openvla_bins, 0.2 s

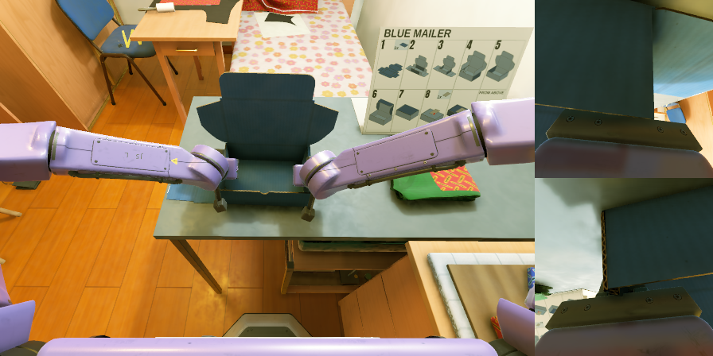R 109 -4 671, 1 0 100, -100 -3 1, 17. L -117 -28 689, 3 -4 100, -100 -4 3, 7. Base. Head 0 55. Camera 572, 0 -58 -82

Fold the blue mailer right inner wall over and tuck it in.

127 121 117 128 129 128 53 128 128 128 128 128 128 0 128 128 128 128 128
